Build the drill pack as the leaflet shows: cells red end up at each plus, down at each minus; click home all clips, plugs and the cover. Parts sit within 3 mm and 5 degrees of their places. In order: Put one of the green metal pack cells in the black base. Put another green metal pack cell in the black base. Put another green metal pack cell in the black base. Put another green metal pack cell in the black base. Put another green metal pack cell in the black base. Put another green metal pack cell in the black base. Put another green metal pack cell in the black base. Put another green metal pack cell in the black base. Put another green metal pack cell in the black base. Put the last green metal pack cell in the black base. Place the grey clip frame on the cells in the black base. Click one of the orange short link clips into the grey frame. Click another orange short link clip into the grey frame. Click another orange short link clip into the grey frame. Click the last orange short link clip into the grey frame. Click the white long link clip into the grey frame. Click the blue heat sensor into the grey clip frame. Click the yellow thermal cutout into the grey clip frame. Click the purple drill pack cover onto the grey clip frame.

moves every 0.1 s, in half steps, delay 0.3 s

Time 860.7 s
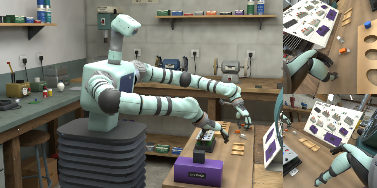C510 R572611604507586550599500485081t513490603i518589604m503590605e474565568 L632631714500600500448500585027t512480604i518441605m504441606e563577778

L497494501
L497482501
L499472502
L503472503
L511476506
L527486513
L540496519t500502500i500498500m500499500
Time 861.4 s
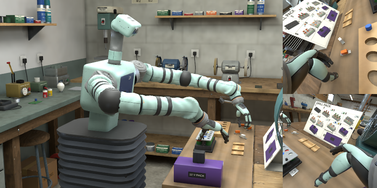C510 R572611604507586550599500485081t513490603i518589604m503590605e474565568 L632628714500600500447500585027t512480604i518441605m504441606e563575778

L530504516
L516508509
L504504506
hold
hold
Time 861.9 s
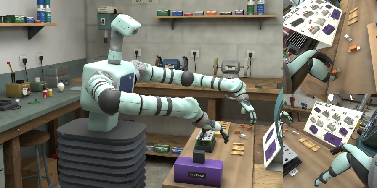C510 R572612604507586550599500485081t513490603i518589604m503590605e474565568 L640626718500600500448500585029t512481604i518440605m504440606e565575772

hold
L502502501
L506506502500498500500t501499500i500501500m500501500
L504508501
L499508502t501498500i500502500
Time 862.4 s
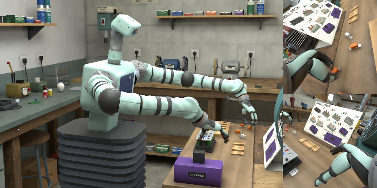C510 R572611604507586550599500485081t513490603i518589604m503590605e474565568 L641627718500600500448500585030t512482604i518439605m504440606e565576771

L496510501t500496499i500503499m500502499
L496510501t500499500i500501500m500501500
L497504501
hold
hold
